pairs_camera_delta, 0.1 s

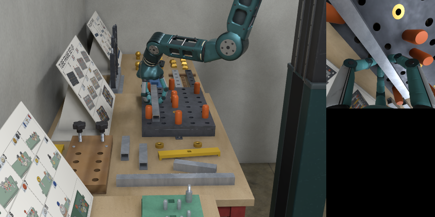R -43 -31 1628, 5 93 37, 52 29 -80, 24, tips 0 -17 149, 24 14 153, -14 8 149. Base. Camera 599, 1 -93 -37

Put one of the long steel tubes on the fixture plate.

position x=+0 y=+0 z=+0 grip=-15 thumb thumb_x=+0 thumb_y=+1 thumb_z=-1 index index_x=-16 index_y=-9 index_z=-8 middle middle_x=+5 middle_y=-3 middle_z=-4 | base forward=+0 left=+0 turn_left=+0.0
